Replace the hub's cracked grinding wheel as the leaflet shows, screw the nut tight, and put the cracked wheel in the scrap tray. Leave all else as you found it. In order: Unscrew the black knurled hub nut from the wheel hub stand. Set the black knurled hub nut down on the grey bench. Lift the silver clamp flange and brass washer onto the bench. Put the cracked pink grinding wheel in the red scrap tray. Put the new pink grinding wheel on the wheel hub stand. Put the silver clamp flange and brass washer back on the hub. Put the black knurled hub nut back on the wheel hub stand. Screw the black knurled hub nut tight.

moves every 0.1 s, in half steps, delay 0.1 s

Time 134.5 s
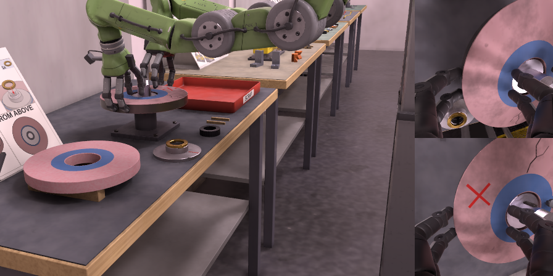C519 R465583602488594469465467412077t519451647i518544647m482544647r482450647e546534598 L448582561512595529533469589069t518548647i518463646m482463646r482548647e512533511

Rt499500500i500504500m500504500r500502500 L511492517504502499500i500519497m500521496
Li500516498m500518497
Li500514498m500516498
Li500512498m500514498
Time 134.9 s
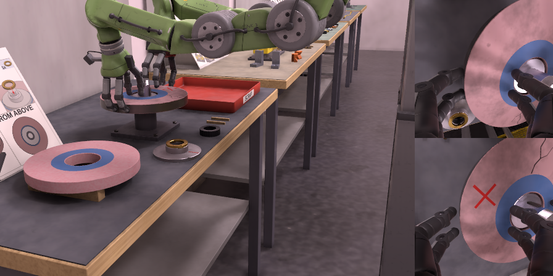C519 R466583603487594469465466413079t518452647i518547647m482547647r482452647e546535598 L448581560512595529534469589069t518548647i518463646m482463646r482548647e512533511

Li500511499m500513499
L503496503500500500500i500510499m500512499
Li500509499m500511499
L505494504i500506499m500508499
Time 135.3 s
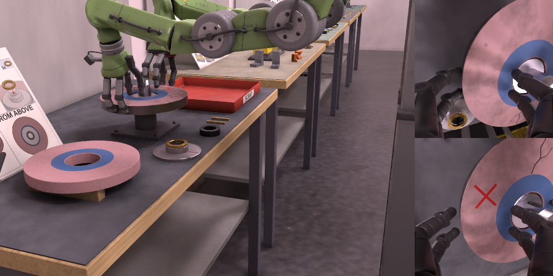C519 R466583603488594469465466413080t518452647i518548647m482548647r482452647e546535598 L448582561512595529534469589070t518548647i518462647m482462647r482548647e512534511

Li500503499m500505499
Li500502500m500504499
Li500500499m500502499
Li500499500m500501499
Li500498500m500500499
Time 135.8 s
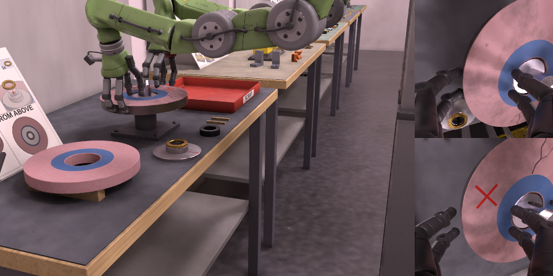C519 R466583604487594469465466413080t518452647i518548647m482548647r482452647e546534598 L448582561512595529534469589072t518548647i518461647m482461647r482548647e512534511

R504498501497500501500 L504494501504500499500i500497500m500499500
R501500503495500502500 L503494499509502499500i500497500m500498500
R502502505492500504500 L500496494511502498500i500497500m500498500
R504500506487500506500 L499500491513500494500i500496500m500498500
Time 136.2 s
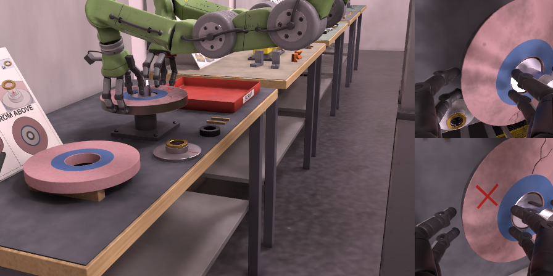C519 R466583604487593467465464413080t518452647i518548647m482548647r482452647e546535599 L448581561513594532534466587076t518548647i518457647m482457647r482548647e512534510

R506502506485500507500 L499502491515500493500i500496500m500496500
R504504506485500507500 L498504493517500493500m500496500
R503506503485500507500 L498506493517500493500
R503506503485500505500 L500506494515500495500m500498500
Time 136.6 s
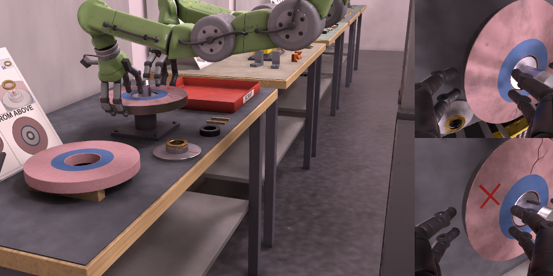C519 R466584605482588456467453418080t518452647i518548647m482548647r482452647e548537602 L447582560518588543532453582080t518548647i518453647m482453646r482548647e510536506

R503506499488500504500 L503506499512500496500
R502504494492500504500 L505504504
R500504489 L506502506503500499500
R498500487 L509500510
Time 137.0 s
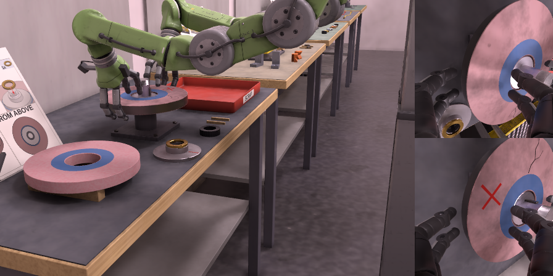C519 R466585604480584450469446422080t518452647i518548647m482548647r482452647e548543603 L447583560520585549531447579080t518548647i518452647m482452647r482548647e509543505

R498498487 L509498510
R500498489 L505498508
R501498492 L504498508
R500498494 L504498508
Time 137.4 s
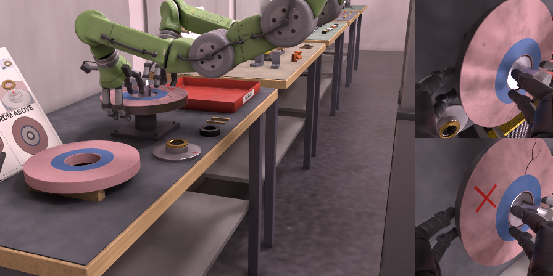C519 R466585602480584450469446422080t518451647i518548647m482548647r482452647e548543603 L448583562520584550531446579081t518548647i518451647m482451646r482548647e509544506

Rt501501500e493518502 Le497518503
Rt501502500e493514502 Li500502500m500502500e495516502
Li500503500m500503500
Rt500503500
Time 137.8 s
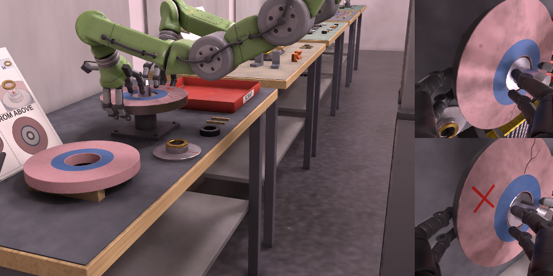C519 R465586602480584450469446422081t519450647i518548647m482548647r482451647e547546602 L449584563520585550531447579082t518548647i518450647m482450646r482548647e509546507

hold
R501496496t500503500 Li500504500m500504501
Rt500504500 L504496499
R500494494 L504494499
R500492494r500502500 Li500505500m500505500
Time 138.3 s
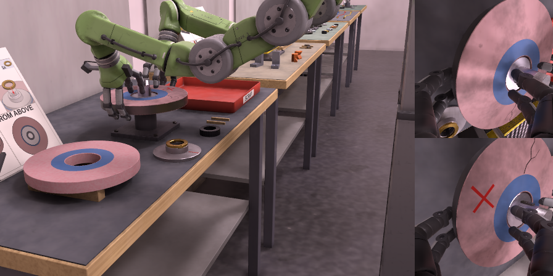C519 R465585601480584450469446422082t519450647i518548647m482548647r482451647e547546602 L449584563520584550531446579082t518548647i518450646m482450647r482548647e509546507

R501492492t499505500 L504494501
R501490492t499506500 L504492499m500506500
R501490492t499508500 L504492499i500506500
R499488491t500509500r500504500 L504492501m500507500
Rt500510500r500505500 Li500507500
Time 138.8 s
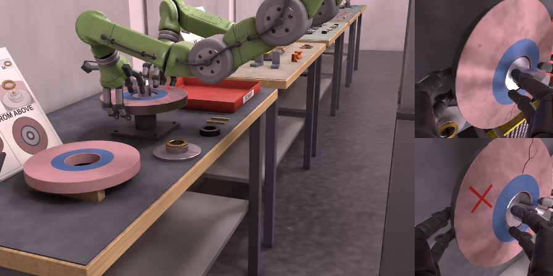C519 R465585601480584450469446422084t518448646i518548647m482548647r482449646e547546602 L449583563520584550531446579082t518548647i518450646m482450647r482548647e509546507

R500486489t500511500r500506500 L504490501m500508500
R500486489t500512500r500507501 Li500508501
R498486489t500513500r500508501 L506490502i500509501m500509500
R498484489t500515500r500509501 L506488502m500510500
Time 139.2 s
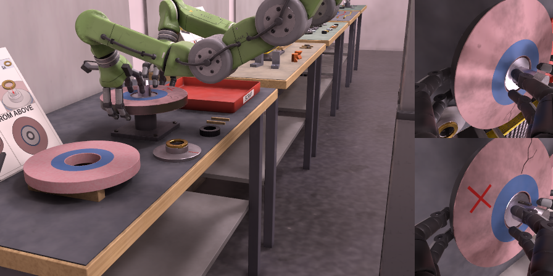C519 R465585600480584449469446422085t518446646i518548647m482548647r482448646e547546602 L449583563520584550531446579083t518548647i518449647m482449646r482548647e509546507

R498482487t500516500r500510500 Li500511500m500511500
R498482487t500517500r500511500 Li500512500m500512500
R497480486t500519500r500512500 L506488502i500513500m500513500
Rt500520500r500513500 L506486502m500514500
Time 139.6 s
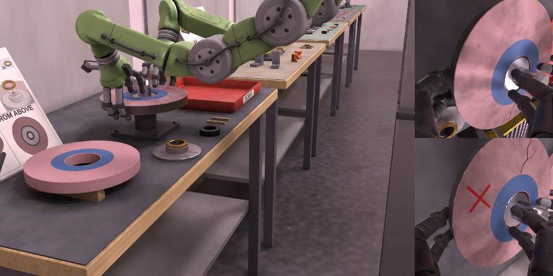C519 R465585600480584449468446422086t519446646i518548647m482548647r482447646e547546602 L449583563520585549531447579083t518548647i518449647m482448646r482548647e509546507

R497480484t500521499r500514500 L506484502502500501500i500514500
R499478485t500522499r500515500 L504482501m500515500
R499478485499500502500t500524499r500516500 L504482501i500515500m500516500
R497478484t499524499 L506482502i500516499m500516499
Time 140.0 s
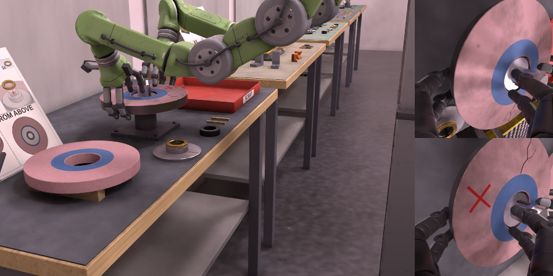C519 R465584600480584450468446422085t519446646i518548647m482548647r482448646e547546602 L449583563521584550530446579084t518548647i518448647m482448646r482548647e509547506

R497478484t499525499r500517500 L506482502m500517499
Rt499526499 L506482502i500517499m500518499
R498478482t500527498r500517499 L506480502i500517499
Rt500527498r500517499 Lm500518499
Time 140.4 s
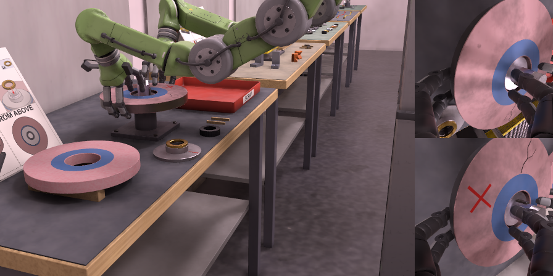C519 R465583601480584450468446422084t518448646i518548647m482548647r482450646e547545602 L449582563520584550530446579082t518548647i518450646m482450646r482548647e509546506

Rt500527498r500517499 Li500517499
Rt500527498
Rt500528497r500517499 Li500517500m500519500
Li500518500
R498482482t500528497r500517500
R500482483t500528497r500516500 L507482505m500519499
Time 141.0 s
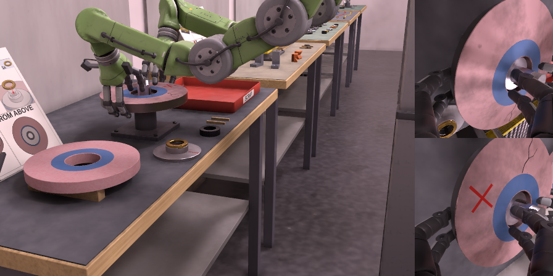C519 R465583601480584450468446422081t518451646i518548647m482548647r482453646e547545602 L449582563520584550530446579081t518548647i518451646m482451646r482548647e509546506

R498480482 L506480506m500519499
R499476480t500527497 L506478506i500518499m500519499
R499474480 L506476506
R497474480r500514500 L507474505i500519499m500520499
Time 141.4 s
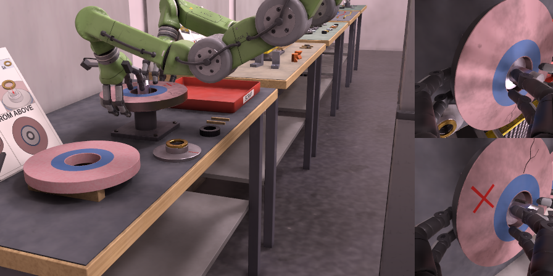C519 R465582601480584450468446422080t519452646i518548647m482548647r482453646e547545602 L449581563520584550530446579081t518548647i518451646m482451646r482548647e509546506

R497472480 L509472505
R497470480r500513500 L509472505
R497470480 L507472505
R497470480r500512500 L506472506i500520499m500520499
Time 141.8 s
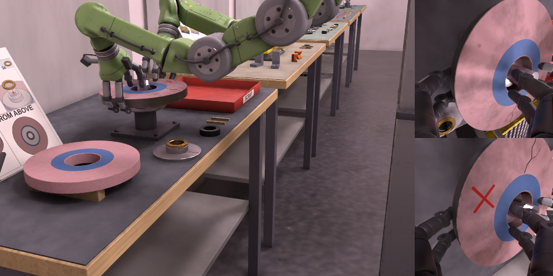C519 R465580601480584450468446422077t519455647i518548647m482548647r482455647e546544602 L448578563520585550530447579082t518548647i518450646m482451646r482548647e509545506

R500470481t499523497 L510472508m500521499
R501470485r500509499 L511470510i500522499
R500470487t499520498r500509499 L512468513i500523499
R500468487r500508499 L512468513i500524499
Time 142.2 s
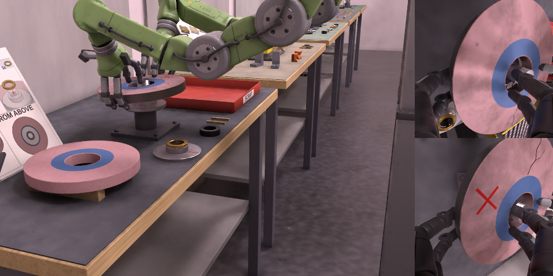C519 R465577600480584450468446422075t518456646i518548647m482548647r482455647e546543602 L448576562520585550530447579083t518548647i518449646m482451646r482548647e508544507

R501464485t500519498r500507499 L512464513
R501462485t500519498 L511462510i500525499
R499460485t500518499r500507499 L512460509
R499458485r500507499 L512458509i500526499
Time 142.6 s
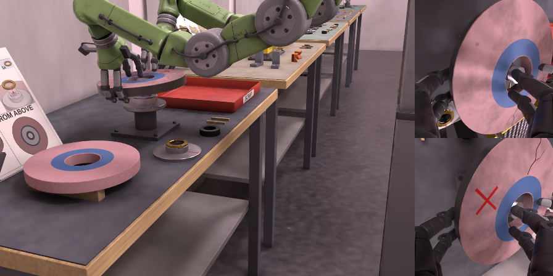C519 R465572601480584450468446422077t518455647i518548647m482548647r482454647e545541603 L448571563520585550530447579083t518548647i518449646m482452646r482548647e507542507

R499456485t500518499r500506499 L511456510
R501456485t500518499 L510456512i500526499
R500456487 L511456510
R500456487 L511456510
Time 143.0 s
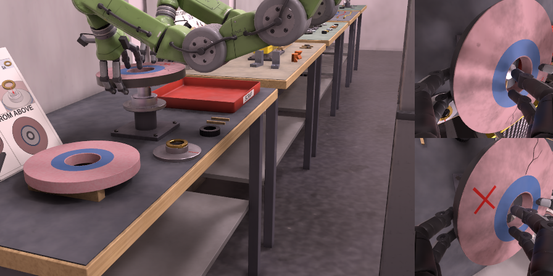C519 R465566600480584450468446422079t518452647i518548647m482548647r482452646e544539603 L448564563520585550530447579081t518548647i518451646m482452646r482548647e506540508

R500458487t500519498r500507500 L513460511i500525498
R501460485 L513462511
R501464485 L512466509m500519500
R501468485 L512468509
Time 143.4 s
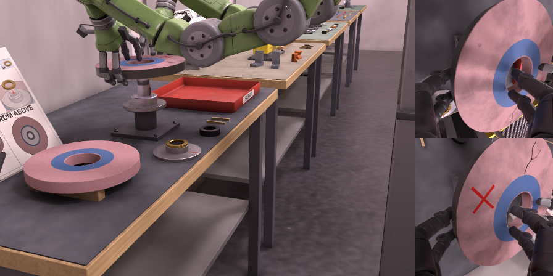C519 R464561601480584450468446422081t518451647i518548647m482548647r482451647e543536604 L448559563520584550530447579079t518548647i518453646m482453646r482548647e505537508

R501474485 L512474509i500523498
R501476485 L512478509m500517500
Lm500517499
R503482486 Lm500516499
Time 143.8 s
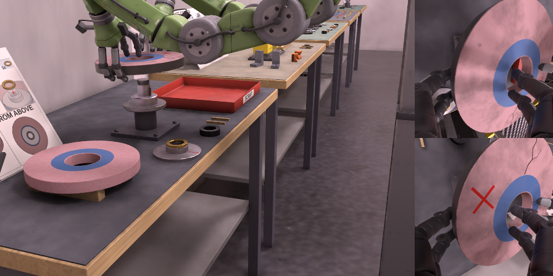C519 R464559600480584450468446422080t518451647i518548647m482548647r482451647e543535604 L448558563520584550530447579079t518548647i518453646m482454647r482548647e505536508

Rr500509500
Rt500521498
Li500522499m500515499
hold
Lm500514499
hold
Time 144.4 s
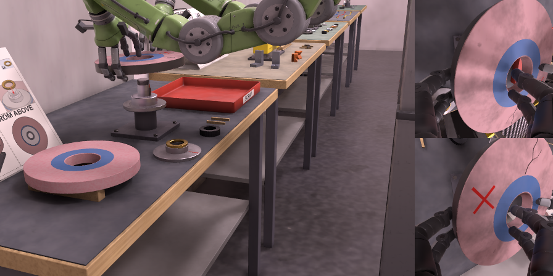C519 R464559600480584450468446422080t519452647i518548647m482548647r482452647e543535604 L448558563520584550530446579080t518548647i518453647m482454647r482548647e505536508

hold
Li500522499m500513500
hold
hold
Li500522498m500513499
hold
Rr500509499 Lm500512499
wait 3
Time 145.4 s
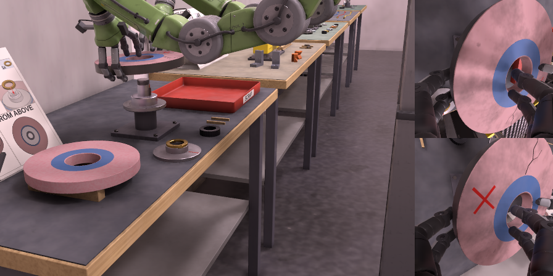C519 R464559600480584450468446422079t519452647i518548647m482548647r482452646e543535604 L448558563520584550530446579081t518548647i518452646m482452646r482548647e505536508

hold
hold
Lm500512500
Rr500508500
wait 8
Lm500512501
Rr500508501
hold
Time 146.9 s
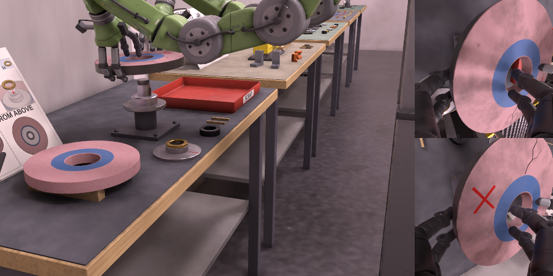C519 R464559600480584450468446422079t519452647i518548647m482548647r482452647e543535604 L448558563520584550530446579081t518548647i518451646m482451647r482548647e505536508

Li500523498
L512484509
Rt500519498r500508500 Lm500512500
hold
Li500524499
hold
Rr500508499
Li500525498m500512499
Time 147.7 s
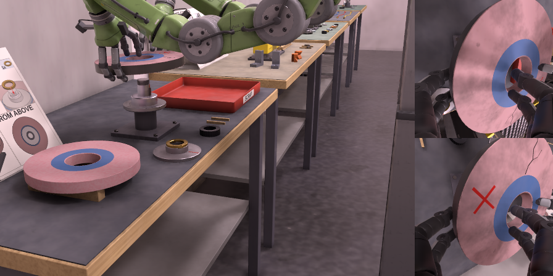C519 R464559600480584450468446422080t519452646i518548647m482548647r482452647e543535604 L448558563520584550530446579081t518548647i518451646m482452647r482548647e505536508

hold
hold
Rt499519499
hold
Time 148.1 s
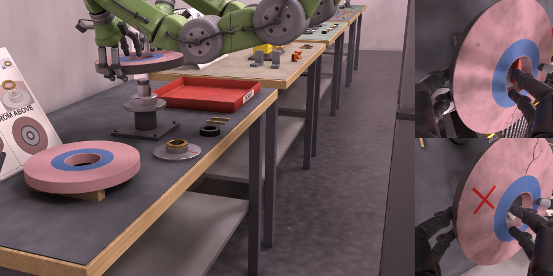C519 R464559600480584450468446422079t518452646i518548647m482548647r482452647e543535604 L448558563520584550530446579081t518548647i518451646m482452646r482548647e505536508

hold
Rt500519499 Li500525498
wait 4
Lm500511500
hold
hold
Rt500520499 Li500525499
hold
hold
B500498500
B501496500
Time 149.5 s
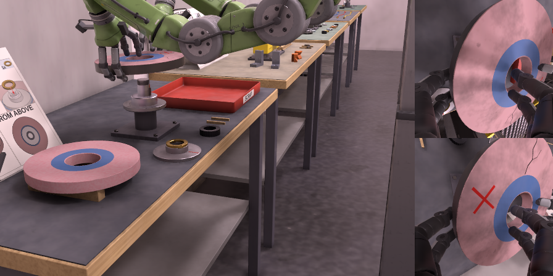C519 R464559600480584450468446422080t518452647i518548647m482548647r482452647e543535604 L448558563520584550530446579080t518548647i518452646m482452646r482548647e505536508

B501495500
Li500526499 B501494500
Li500526498m500511501 B501492500
B501491500
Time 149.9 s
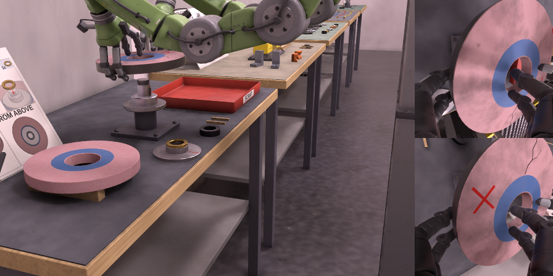C519 R465559603480584450468446422080t518452647i518548647m482548647r482452647e543535606 L448558565520584550530446579080t518548647i518452647m482452646r482548647e505536510

B501491500
B501490500
B501490500
B501490500
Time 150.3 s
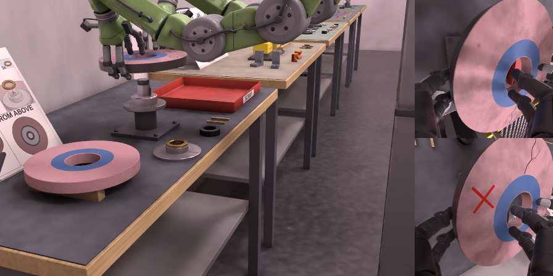C519 R466559607480584450468446422080t518452647i518548647m482548647r482452646e544535611 L450558570520584550530446579080t518548647i518452647m482452647r482548647e506536515

Lm500512500 B501490500
Rr500508500 B501490500
Rt500521498 B501491500
Li500525498 B501492500
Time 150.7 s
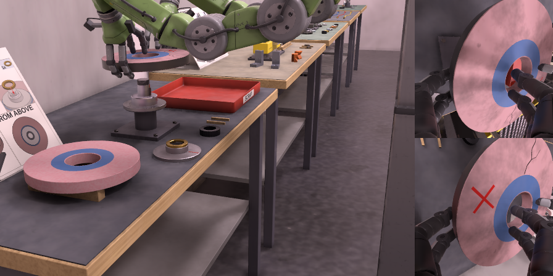C519 R467559611480584450468446422080t518452647i518548647m482548647r482452646e545535614 L451558574520584550530446579080t518548647i518452647m482452647r482548647e507536518

Lm500512499 B501493500
B501494500
B501496500
B501497500
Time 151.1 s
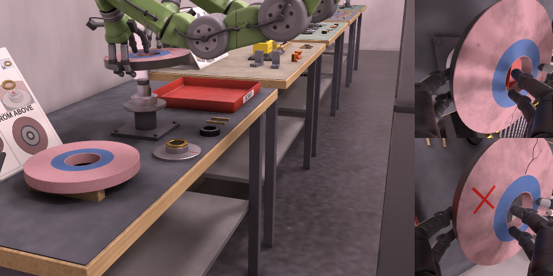C519 R468559614480584450468446422080t519452647i518548647m482548647r482452647e546535617 L452558576520584550530446579080t518548647i518452647m482452646r482548647e508536521

hold
hold
Lm500511500 B500499500
B500497500
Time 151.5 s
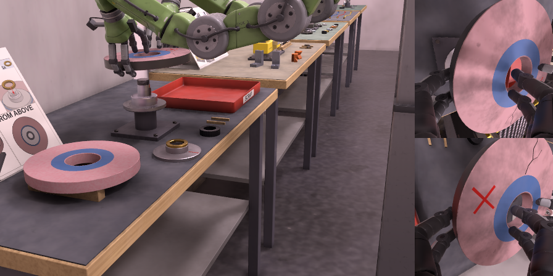C519 R468559614480584450468446422080t519452647i518548647m482548647r482452647e546535618 L452558577520584550530446579080t518548647i518452647m482452646r482548647e508536522

B500495500
B501493500
Li500525497 B501492500
Lm500510500 B501491500
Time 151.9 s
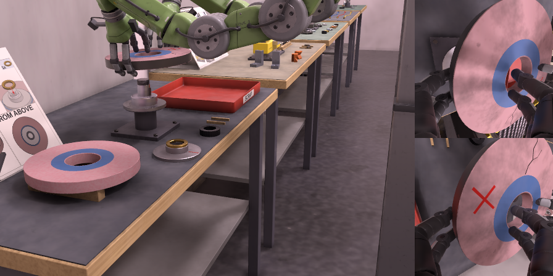C519 R469558616480584450468446422080t519452647i518548647m482548647r482452647e547535620 L452557579520584550530446579080t518548647i518452647m482452646r482548647e509536524

B501491500
B502490500
B501490500
B501490500
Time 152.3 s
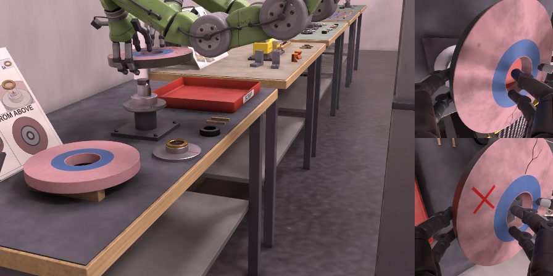C519 R470559621480584450468446422080t519452647i518548647m482548647r482452647e548535624 L453558583520584550530446579080t518548647i518452646m482452646r482548647e510536528

Li500524498 B501490500
B502490500
Rt499520499 B501491500
B501492500
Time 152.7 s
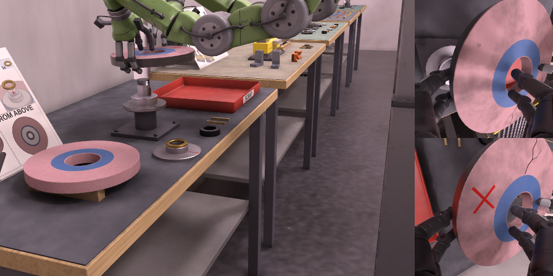C519 R471559625480584450469446422080t518452647i518548647m482548647r482452647e549535629 L454558588520584550530446579080t518548647i518452646m482452646r482548647e511536533

B501493500
B501494500
Lm500509501 B500496500
Li500523499 B500497500
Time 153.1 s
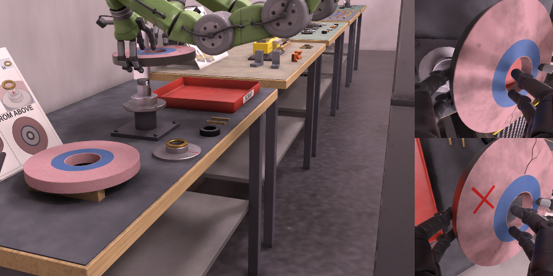C519 R471559628480584449468446422080t518452647i518548647m482548647r482452647e550535631 L455558591520584550530446579080t518548647i518452646m482452646r482548647e512536536

hold
Rt500521498 Lm500510500
B500499500
Lm500511500 B501497500
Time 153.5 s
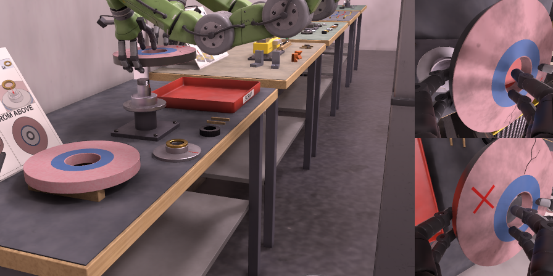C519 R472559628480584450468446422080t518452647i518548647m482548647r482452647e550535632 L455558591520584550530446579081t518548647i518451646m482451647r482548647e512536536

B501495500
Rt500521498r500507500 B501493500
B501492500
B501491500
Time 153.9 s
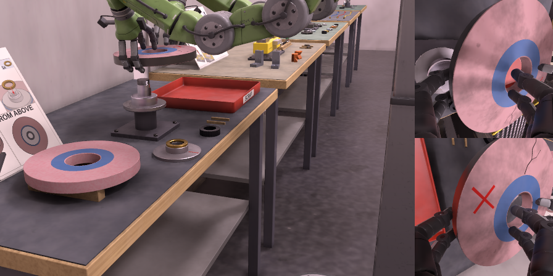C519 R472559630480584450468446422080t518452647i518548647m482548647r482452647e550535634 L456558593520584550530446579081t518548647i518451646m482451647r482548647e512536538

B501491500
B501490500
Rt500521498 Li500525498m500512499 B501490500
B501490501
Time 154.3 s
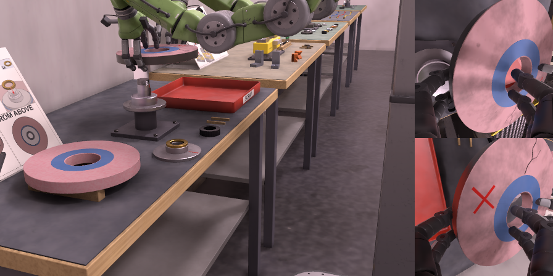C519 R473559635480584450469446422080t518452647i518548647m482548647r482452647e552535639 L457558598520584550530446579081t518548647i518451646m482452647r482548647e514536543

B502490500
B502490500
B501491500
B501492500
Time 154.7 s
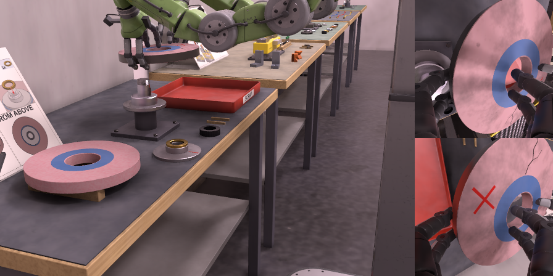C519 R474559639480584449469446422079t518452647i518548647m482548647r482452647e553535643 L458558602520584550530446579080t518548647i518452646m482452646r482548647e515536547

B501493500
B501495500
B500496500
Lm500510500
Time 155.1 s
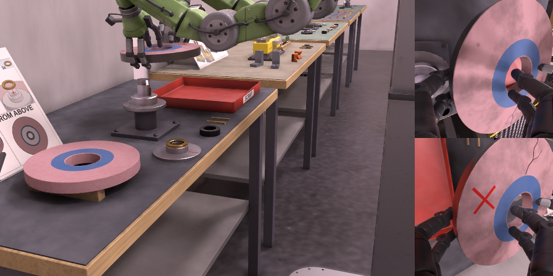C519 R475559642480584449469446422079t518452647i518548647m482548647r482452647e553535645 L459558604520584550530446579080t518548647i518452646m482452646r482548647e515536549

B500499500
Rt500520499 Li500525498 B500499500
Lm500510501 B500498500
B501496500
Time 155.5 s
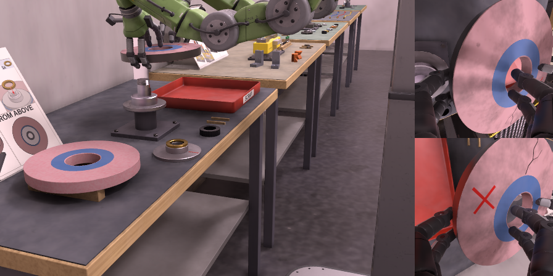C519 R475559642480584450469446422079t518452647i518548647m482548647r482452647e553535645 L459558604520584550530446579080t518548647i518452646m482452646r482548647e515536550

B501495500
B501494500
B501492500
B501491500
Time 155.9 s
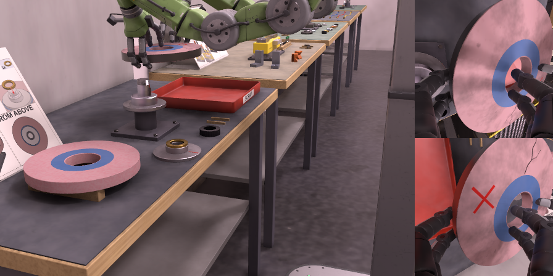C519 R476559645480584450469446422080t519452647i518548647m482548647r482452647e554535648 L459558607520584550530446579080t518548647i518452646m482451647r482548647e516536553

B501491500
Lm500512500 B501490500
Rt500521498 B501490500
B501490500
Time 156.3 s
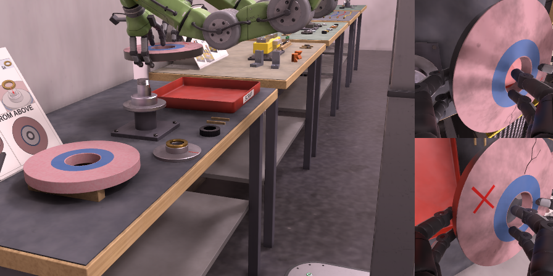C519 R477559648480584450469446422080t519452647i518548647m482548647r482452647e555535651 L460558611520584550530446579080t518548647i518452646m482451647r482548647e517536556

B502490500
B502490500
B501491500
B501492500
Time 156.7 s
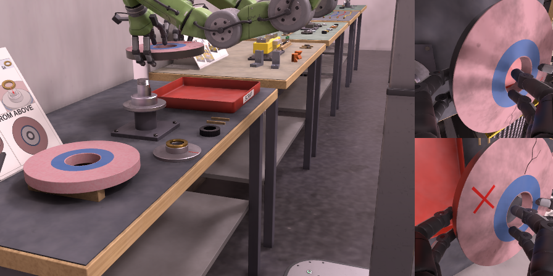C519 R478559653480584449469446422080t519452647i518548647m482548647r482452647e556535657 L461558616520584550530446579080t518548647i518452646m482452647r482548647e518536561

Li500526498 B501493500
B501494500
B500496500
B500497500
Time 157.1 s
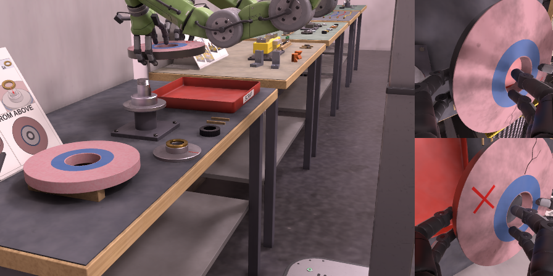C519 R478559656480584449469446422080t519452647i518548647m482548647r482452647e557535659 L462558618520584550530446579080t518548647i518452646m482452647r482548647e519536563

hold
Lm500512499
B500499500
B501497500
